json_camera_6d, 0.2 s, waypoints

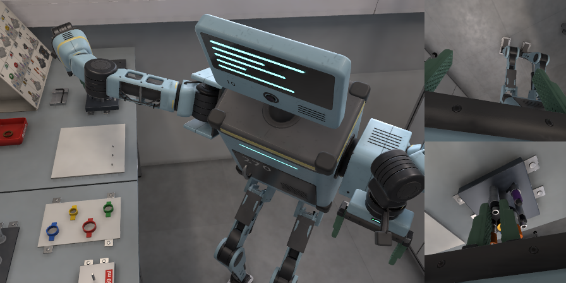R -477 -218 1532, 18 74 65, 8 -67 74, 13. L 318 215 838, -3 75 66, -85 -37 38, 110. Base. Camera 951, 3 -75 -66
{"right": {"position": [-0.477, -0.218, 1.532], "rotation": [-0.981, 0.077, 0.179, 0.083, -0.666, 0.741], "gripper": 0.013}, "left": {"position": [0.318, 0.215, 0.838], "rotation": [-0.529, 0.551, -0.646, -0.848, -0.370, 0.379], "gripper": 0.110}, "base": [0.000, 0.000, 0.000]}

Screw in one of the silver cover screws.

{"right": {"position": [-0.477, -0.217, 1.528], "rotation": [-0.902, 0.394, -0.175, -0.402, -0.623, 0.671], "gripper": 0.024}, "left": {"position": [0.318, 0.215, 0.838], "rotation": [-0.529, 0.551, -0.646, -0.848, -0.370, 0.378], "gripper": 0.110}, "base": [0.000, 0.000, 0.000]}
